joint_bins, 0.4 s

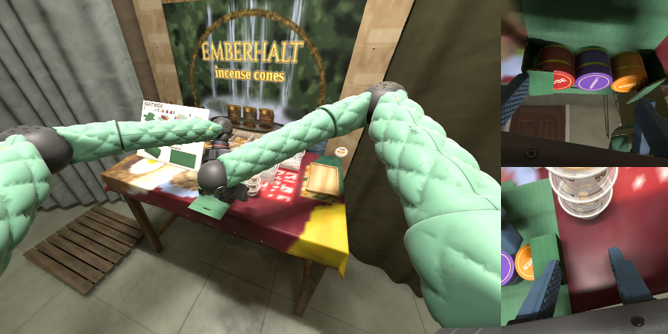R joints 103 31 -110 131 66 -99 137, 611 -87 59, 45 -35 -82, -60 -80 0, 50. L joints 94 18 -101 86 -60 108 -152, 715 -15 66, -56 24 -79, -60 -78 19, 109. Torso joints 454. Camera 148 -21 511, 80 -19 -57, -23 -97 0

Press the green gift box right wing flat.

127 127 128 126 127 128 128 116 128 128 128 128 128 128 128 254 128
